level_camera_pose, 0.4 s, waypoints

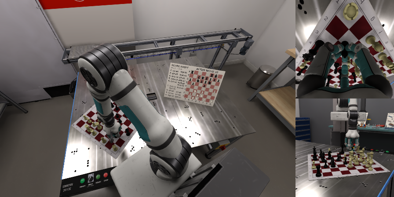R -227 850 362, 0 100 0, -75 0 66, 16, tips 0 -17 147, 15 -5 147, 9 13 147, -9 13 147, -16 -5 147. Base. Camera 902, 0 78 62, 100 0 0
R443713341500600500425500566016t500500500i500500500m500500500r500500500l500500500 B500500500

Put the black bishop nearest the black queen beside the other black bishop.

R443710341500600500425500566000t500508498i491502496m495493497r506492496l508503497
